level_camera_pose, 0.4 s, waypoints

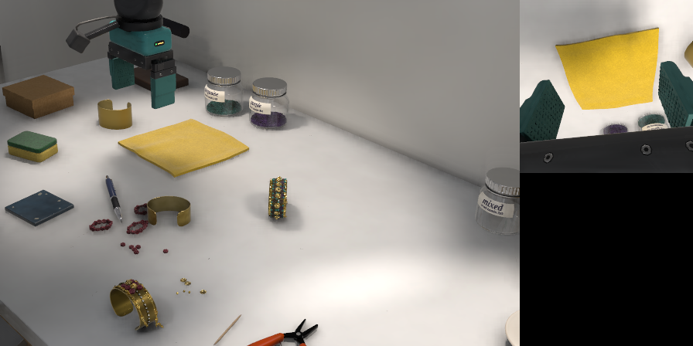R -172 458 1137, 0 100 0, -69 0 72, 94. Camera 583, 1 47 88, 100 -3 0
R457614534500600500431500572094

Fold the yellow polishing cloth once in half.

R456616538500600500431500572094
